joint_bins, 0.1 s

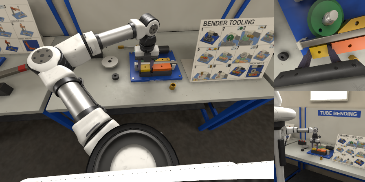R joints -46 98 85 110 81 92 115, 696 -82 64, 0 0 -100, 0 -100 0, 52. Torso joints 534. Base. Head -4 56. Camera 241 -5 514, 56 -4 -83, -7 -100 0

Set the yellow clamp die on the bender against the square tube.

128 128 128 128 128 128 128 155 128 128 128 128 128 128
